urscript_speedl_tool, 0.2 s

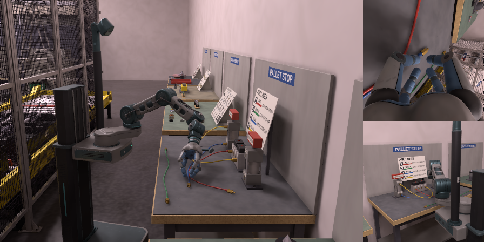R 41 620 1456, -17 65 -74, -80 -53 -29, 28, tips 0 -23 157, 24 0 158, 0 23 157, -24 0 158. Base. Camera 670, 0 24 97, 100 -1 0

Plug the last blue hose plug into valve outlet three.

speedl(in_tool([0.021, 0.000, 0.050, -0.08, -0.08, 0.10]), a=5)
rq_move(211)
set_thumb([0.000, 0.000, 0.000])
set_index([0.000, 0.000, 0.000])
set_middle([0.000, 0.000, 0.000])
set_ring([0.000, 0.000, 0.000])
set_base([0.000, 0.000, 0.00])
